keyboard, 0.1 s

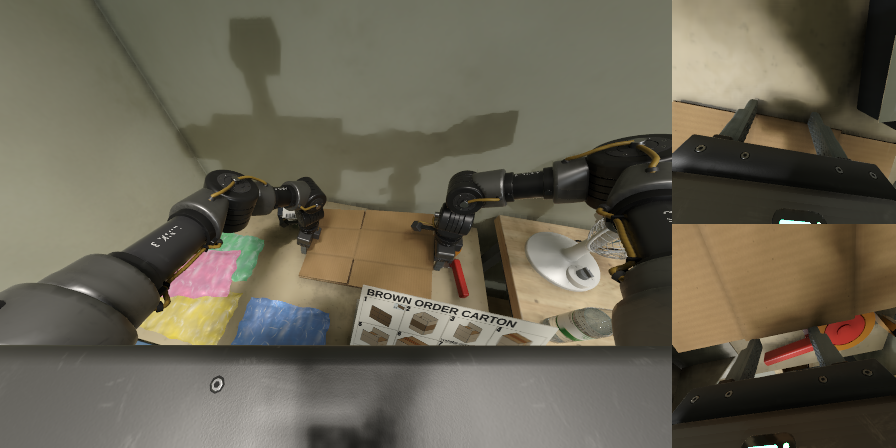R 329 665 318, 15 99 -4, 26 0 97, 64. L -111 768 431, -13 99 4, 26 0 97, 70. Base. Head 0 56. Camera 783, 0 83 56, 100 0 0

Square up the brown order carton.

R> d1 r12 s1 j2 L> d11 r1 s2 k1 l4 x1
